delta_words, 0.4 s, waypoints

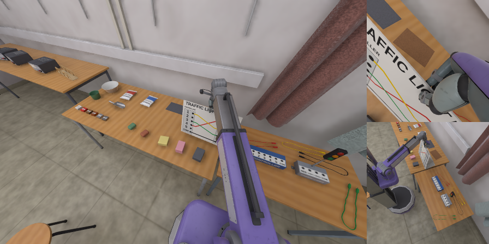R 186 583 619, -8 95 -30, 27 31 91, 0, tips 15 42 122, 21 55 121, 4 52 123, -12 50 118, -27 50 106. Base. Head 23 49. Camera 926, 0 75 66, 100 0 0

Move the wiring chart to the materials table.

R left 60 down 24 away 31 tipaway 0t500532482i499484494m501483489r500498499l500500500 B500500500 E500500
